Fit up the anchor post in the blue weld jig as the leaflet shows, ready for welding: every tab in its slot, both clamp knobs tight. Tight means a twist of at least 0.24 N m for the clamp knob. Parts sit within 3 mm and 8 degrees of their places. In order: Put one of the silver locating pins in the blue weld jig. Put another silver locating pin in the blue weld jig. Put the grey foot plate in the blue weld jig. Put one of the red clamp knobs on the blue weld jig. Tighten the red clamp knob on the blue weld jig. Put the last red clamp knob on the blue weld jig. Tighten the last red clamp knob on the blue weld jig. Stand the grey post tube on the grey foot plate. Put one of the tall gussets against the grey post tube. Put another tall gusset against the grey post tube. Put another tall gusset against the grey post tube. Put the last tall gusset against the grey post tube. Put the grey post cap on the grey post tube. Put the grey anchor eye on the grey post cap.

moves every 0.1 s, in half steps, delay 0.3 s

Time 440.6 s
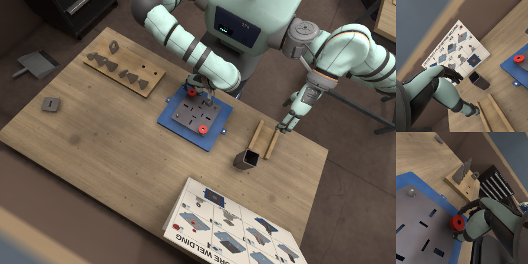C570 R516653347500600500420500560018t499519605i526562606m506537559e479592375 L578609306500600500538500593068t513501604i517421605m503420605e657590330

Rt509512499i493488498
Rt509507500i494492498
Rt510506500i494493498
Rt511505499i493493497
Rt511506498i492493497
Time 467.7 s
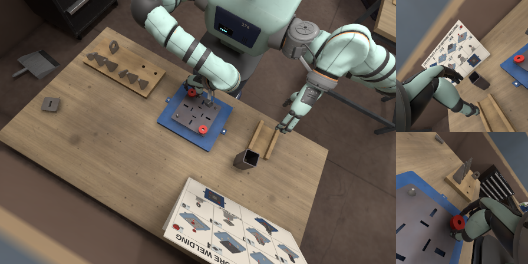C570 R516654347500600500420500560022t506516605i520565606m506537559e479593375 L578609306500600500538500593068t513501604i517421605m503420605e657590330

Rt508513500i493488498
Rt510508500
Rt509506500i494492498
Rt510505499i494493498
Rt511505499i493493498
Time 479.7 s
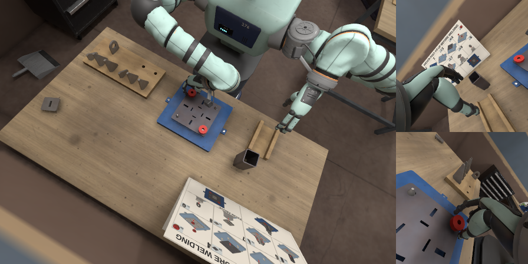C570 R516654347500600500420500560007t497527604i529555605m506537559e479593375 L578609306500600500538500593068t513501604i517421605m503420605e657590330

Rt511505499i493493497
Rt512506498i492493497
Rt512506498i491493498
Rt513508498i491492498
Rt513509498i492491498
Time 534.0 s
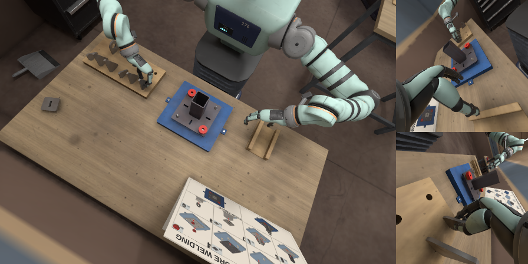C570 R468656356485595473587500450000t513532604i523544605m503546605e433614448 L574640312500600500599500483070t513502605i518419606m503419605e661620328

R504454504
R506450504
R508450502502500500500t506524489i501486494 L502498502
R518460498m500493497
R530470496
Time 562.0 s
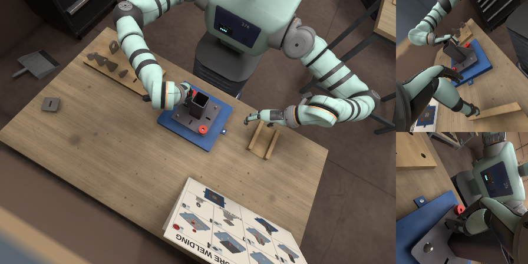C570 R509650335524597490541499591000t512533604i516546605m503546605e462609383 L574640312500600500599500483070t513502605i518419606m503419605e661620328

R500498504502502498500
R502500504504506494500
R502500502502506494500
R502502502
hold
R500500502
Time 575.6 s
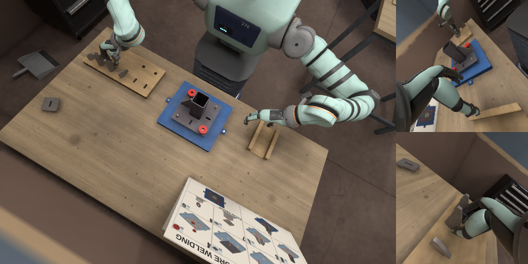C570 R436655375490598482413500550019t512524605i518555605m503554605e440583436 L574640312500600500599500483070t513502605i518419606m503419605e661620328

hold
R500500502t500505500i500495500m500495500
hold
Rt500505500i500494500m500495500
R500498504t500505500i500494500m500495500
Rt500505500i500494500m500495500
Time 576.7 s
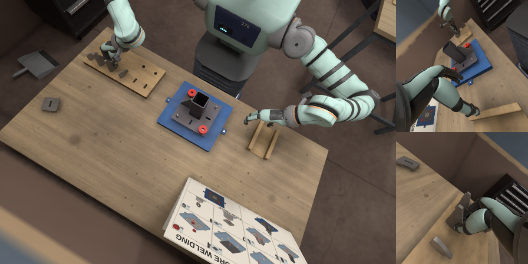C570 R435656375490598482413500550004t512530605i518546607m503546606e440583436 L574640312500600500599500483070t513502605i518419606m503419605e661620328

Rm500494497
Ri499485492m500492496
Rt504523490
hold
hold
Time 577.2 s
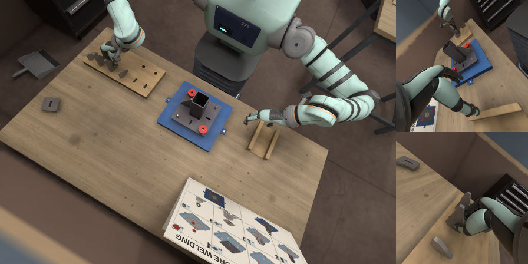C570 R435657375490598482413500550000t512533604i517545605m504546605e440583436 L574640312500600500599500483070t513502605i518419606m503419605e661620328

R502488502
R502478502
R502466502
R502456502t503522490i501482492m500493497
R502448502
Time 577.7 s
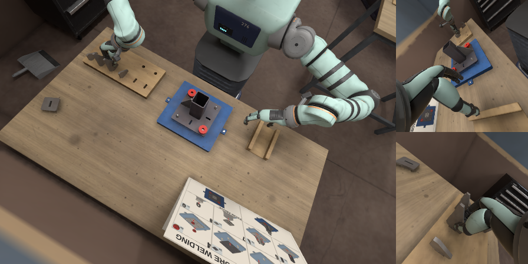C570 R435655375490598482413500550000t513533604i515546605m504545604e440582436 L574640312500600500599500483070t513502605i518419606m503419605e661620328

R502446500
R506454496500504500500
R510466492500510500500
R514478486500516502500
R516484482500520502500
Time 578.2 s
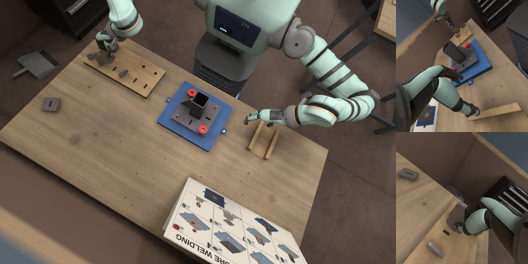C570 R436642375490598482414501552000t513533604i517546606m503545605e442578439 L574640312500600500599500483070t513502605i518419606m503419605e661620328

R518488482500520500500
R518490482500520500500t502522490
R516488484500520500500
R514488484498520500500
R514490486498520500500
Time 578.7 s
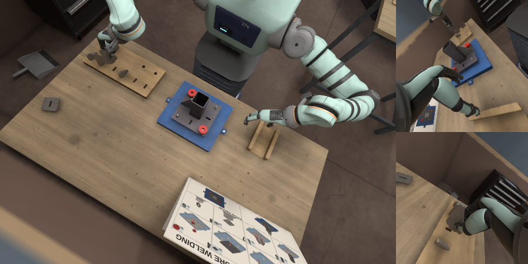C570 R440639370486598484424500565000t513533604i517546606m503545605e445575429 L574640312500600500599500483070t513502605i518419606m503419605e661620328

R514490488500518500500
R512490490500512500500
R508492494500508500500
hold
R500496502
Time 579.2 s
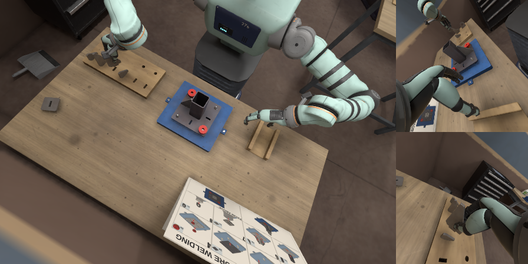C570 R444637365484598486436500577000t513533604i517546606m503545605e448573421 L574640312500600500599500483070t513502605i518419606m503419605e661620328

hold
hold
R504498500500504500500
R508498498500510500500t501522490
R510496496500516500500
R514496494500522500500
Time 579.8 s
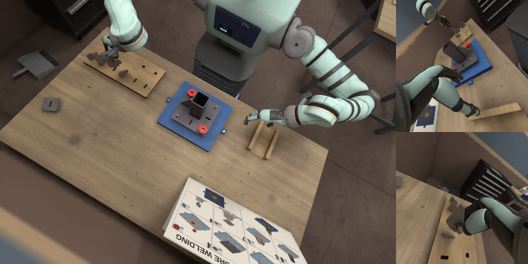C570 R445636365484598487439500579000t513533604i517546606m503545605e448573420 L574640312500600500599500483070t513502605i518419606m503419605e661620328

R518496494500526500500
R520496492500528500500
R520496492500528500500
R518496494500528500500
R518496494500528500500
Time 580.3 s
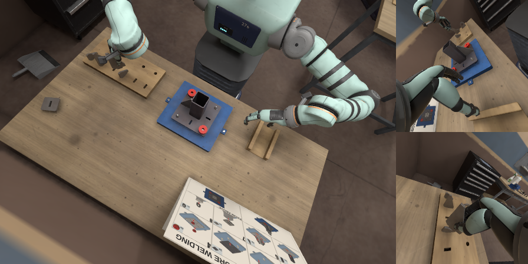C570 R449636363481598491457500590000t512533604i517545606m503546605e451574413 L574640312500600500599500483070t513502605i518419606m503419605e661620328

R518496492500528500500
R518496492502530500500
R518496492502530500500
R518496494500528500500
R518496494500528500500
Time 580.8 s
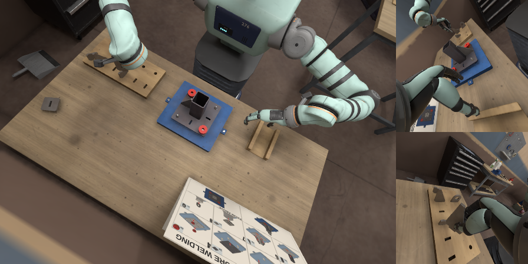C570 R454636360479598498484499599000t512533604i517545606m503546605e454575406 L574640312500600500599500483070t513502605i518419606m503419605e661620328

R518496492500528500500e512506480
R518496492500528500500e514504478
R518496492500528500500e514504478
R518496492500528500500e510510478
R518496492500528500500e508510484
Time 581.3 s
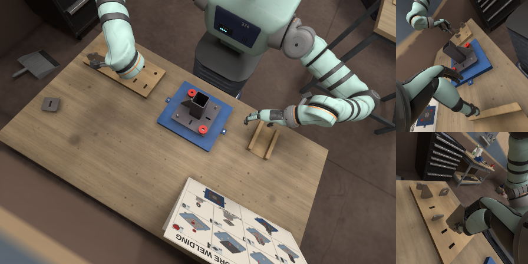C570 R459636357480598504511498599000t512533604i517545606m503546605e456577401 L574640312500600500599500483070t513502605i518419606m503419605e661620328

R518496494500528500500e506510486
R518496494500528500500e506510486
R516496494500530498500e506508488
R516496490500530498500e502516486
R518496488500528500500
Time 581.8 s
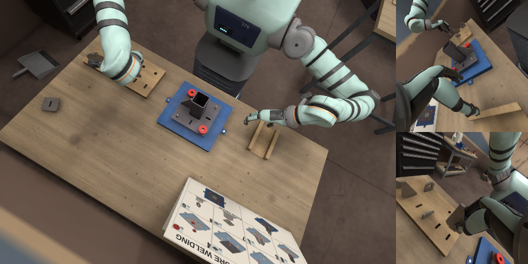C570 R464635354481598510538498593000t512533604i517545606m503546605e458579397 L574640312500600500599500483070t513502605i518419606m503419605e661620328

R518498486500528500500
R518498484500528500500
R516498484498528500500
R518498484498528500500
R518500486500528500500
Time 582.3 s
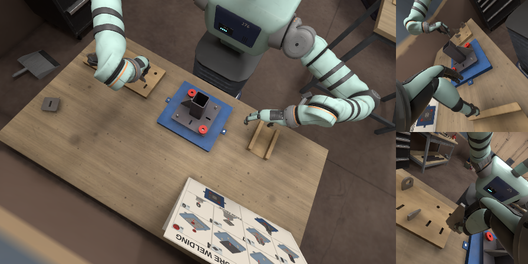C570 R469635350485598516562497578000t512533604i517545606m503546605e458583394 L574640312500600500599500483070t513502605i518419606m503419605e661620328

R518500486500530498500
R516498484498530498500
R516498484498528500500
R516498484500528500500
R516498484500528500500
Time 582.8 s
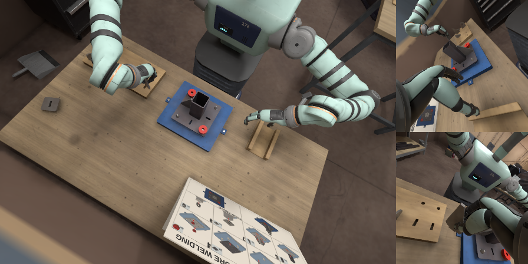C570 R474635344491598519583497556000t512533604i517545606m503546605e456589393 L574640312500600500599500483070t513502605i518419606m503419605e661620328

R516498484500528500500
R518498484498530500500
R518496484498530498500
R516496484500528498500
R516498484500528500500
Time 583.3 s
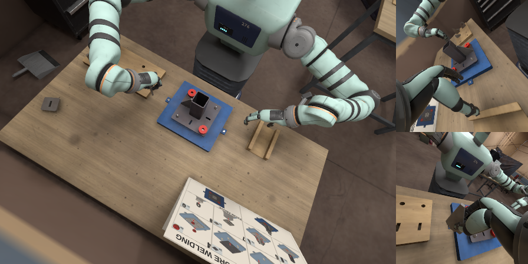C570 R479636339495598521594498533000t512533604i517545606m503546605e455594392 L574640312500600500599500483070t513502605i518419606m503419605e661620328

R518498484498528500500
R524498480498528500500
R528500474500530500500
R530502470500530498500
R532504468498528498500e508524484
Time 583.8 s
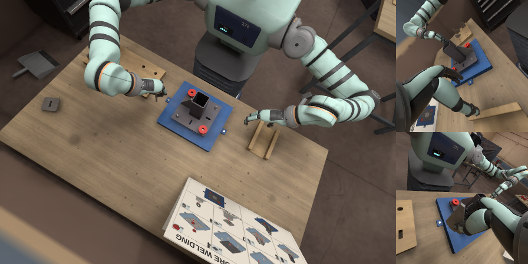C570 R484636333501598521600497507000t512533604i517545606m503546605e454598392 L574640312500600500599500483070t513502605i518419606m503419605e661620328

R534506468498528500500
R536504466498528500500
R536504466498528500500
R536504468498528500500
R540506468498526500500
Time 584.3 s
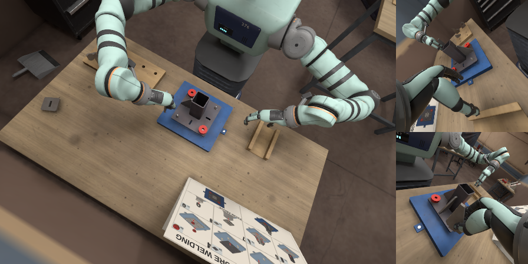C570 R494638323507598520598497479000t512533604i517545606m503546605e456602388 L574640312500600500599500483070t513502605i518419606m503419605e661620328

R544508470498522500500
R552514474498514500500
R556520480498506500500
R546528498500504500500
R532534518
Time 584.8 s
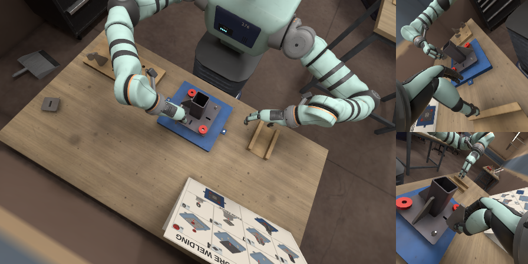C570 R506641313511598518591497458000t512533604i517545606m503546605e461605384 L574640312500600500599500483070t513502605i518419606m503419605e661620328

R520528522
R510520518
hold
R502500506t501522490
hold
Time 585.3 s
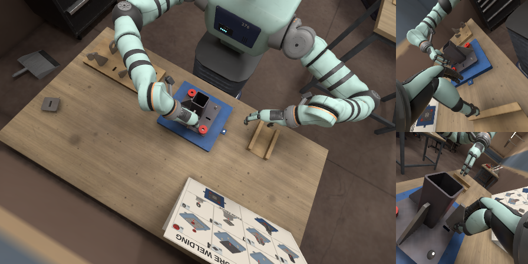C570 R514649315512598518590497456000t512533604i517545606m503546605e461610383 L574640312500600500599500483070t513502605i518419606m503419605e661620328

hold
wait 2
R498496504
hold
R498496504
hold
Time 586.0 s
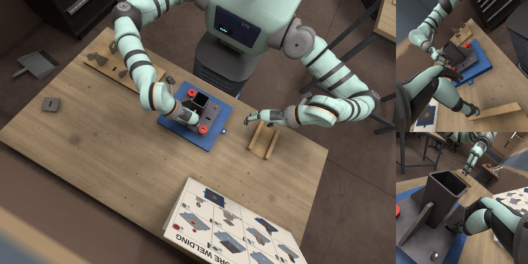C570 R514650316512598518590497457000t512533604i517545606m503546605e460610384 L574640312500600500599500483070t513502605i518419606m503419605e661620328

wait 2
R500498506498502500500
R502498510498504500500
R504498514498506500500
R502500510
hold
R500500504
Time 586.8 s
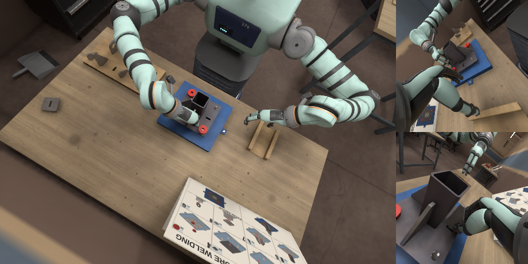C570 R514650317512598517589497455000t512533604i517545606m503546605e458610385 L574640312500600500599500483070t513502605i518419606m503419605e661620328

R500500504
R498500504
hold
R500500504
hold
